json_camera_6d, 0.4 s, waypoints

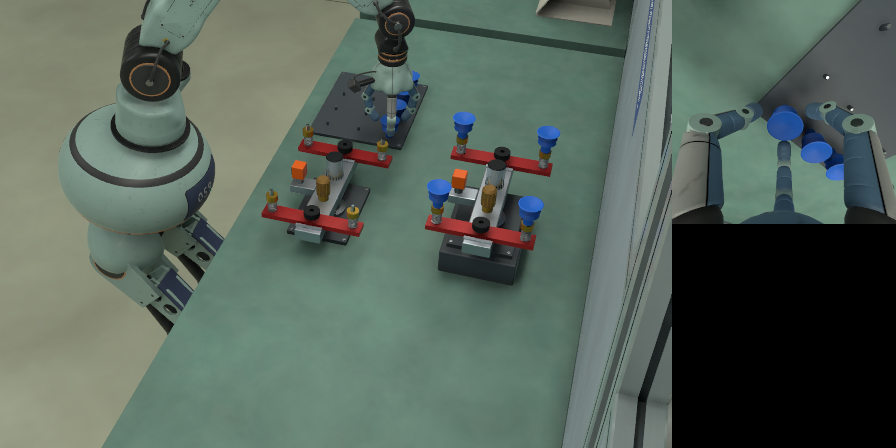R 116 -222 2023, 1 75 66, 3 -66 75, 56, tips 0 -36 146, 31 18 147, -31 18 147. Base. Camera 1230, -1 -75 -66
{"arm": {"position": [0.116, -0.222, 2.023], "rotation": [-1.000, -0.011, 0.026, 0.027, -0.663, 0.748], "gripper": 0.056, "thumb": [0.000, -0.036, 0.146], "index": [0.031, 0.018, 0.147], "middle": [-0.031, 0.018, 0.147]}, "base": [0.000, 0.000, 0.000]}

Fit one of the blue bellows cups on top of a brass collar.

{"arm": {"position": [0.116, -0.222, 2.024], "rotation": [-1.000, -0.011, 0.027, 0.027, -0.663, 0.748], "gripper": 0.044, "thumb": [0.000, -0.030, 0.146], "index": [0.024, 0.014, 0.147], "middle": [-0.025, 0.014, 0.147]}, "base": [0.000, 0.000, 0.000]}
